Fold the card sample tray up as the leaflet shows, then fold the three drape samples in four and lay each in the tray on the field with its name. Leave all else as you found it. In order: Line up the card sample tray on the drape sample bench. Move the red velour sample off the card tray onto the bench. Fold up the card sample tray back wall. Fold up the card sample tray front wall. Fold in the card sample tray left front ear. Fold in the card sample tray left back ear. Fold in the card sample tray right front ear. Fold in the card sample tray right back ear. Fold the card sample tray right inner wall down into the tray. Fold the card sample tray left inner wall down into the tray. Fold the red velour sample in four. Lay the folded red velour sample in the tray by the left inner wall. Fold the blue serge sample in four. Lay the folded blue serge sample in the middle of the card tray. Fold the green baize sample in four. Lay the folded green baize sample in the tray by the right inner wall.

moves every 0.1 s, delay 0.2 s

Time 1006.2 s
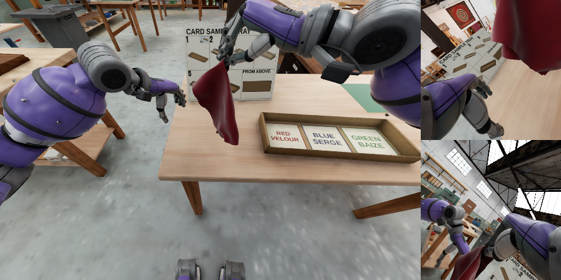C551 R509529332441571538440430538000t516537625i521551626m508549626r487547622e611539269 L471576345505600507446509416070t515496624i521411625m504411625r488410622e399558279

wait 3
R500500500500494500500 L500498501502503498500
R500500501500488499500 L501496503504506496500
R500499501500485499500 L501496504505507495500
R500499501500484499500 L501496504504508495500
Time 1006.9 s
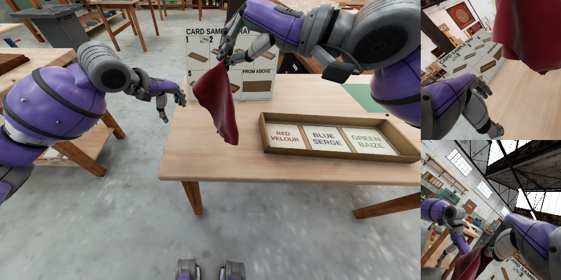C551 R509529332439571535438430535000t516537625i521551626m508549626r487547622e611539270 L471576345507599509444511418070t515496624i521411625m504411625r488410622e398558278

R500499501500483499500 L501496503504508495500
R500499501500484499500e485507514 L501496504505507495500
R499499500500484499500 L501496504505507495500
R499499500500484499500 L501496503504508495500
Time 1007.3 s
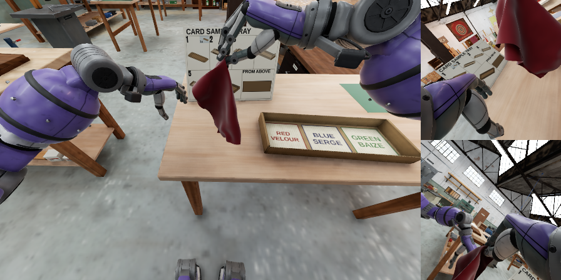C551 R509529332434572523431431522000t516537625i521551626m508549626r487547622e607543273 L472574346514598513437519425070t515496624i521411625m504411625r488410622e397558276

R499500501500484498500 L501497503504508495500
R500499502500484498500 L501496504505508494500
R499499501500485499500 L501496504505507494500
R499499501500485499500 L501496504505507495500
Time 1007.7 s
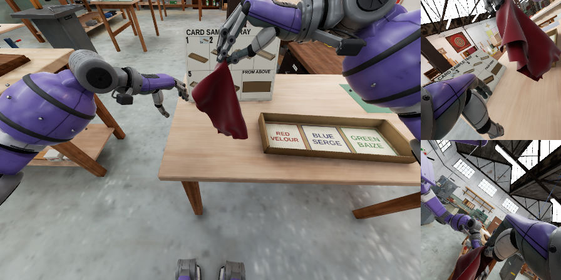C551 R508529331432573505427432503000t516537625i521551626m508549626r487547622e598545282 L473573348524595518430530435070t515496624i521411625m504411625r488410622e396560274

R499500501500484498500 L502497504504507495500
R499500501500484498500 L502497504504508495500
R498500501500484498500 L501497504505508495500
R498500501499484498500 L501496504505508495500
